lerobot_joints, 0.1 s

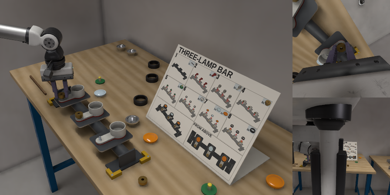R joints -94 101 96 129 85 78 83, 563 189 86, 0 0 -100, -89 45 0, 26. Torso joints 683. Base. Camera 232 -810 711, 50 68 -54, 80 -59 -1
{"j1.pos": -94.0, "j2.pos": 101.4, "j3.pos": 96.3, "j4.pos": 128.9, "j5.pos": 84.9, "j6.pos": 78.1, "j7.pos": 83.2, "grip.pos": 24, "t1.pos": 683.4, "forward.pos": 0.0, "left.pos": 0.0, "turn_left.pos": 0.0}

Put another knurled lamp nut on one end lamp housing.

{"j1.pos": -94.3, "j2.pos": 100.3, "j3.pos": 95.8, "j4.pos": 129.1, "j5.pos": 85.3, "j6.pos": 78.7, "j7.pos": 111.0, "grip.pos": 0, "t1.pos": 683.4, "forward.pos": -0.1, "left.pos": -0.1, "turn_left.pos": 0.0}
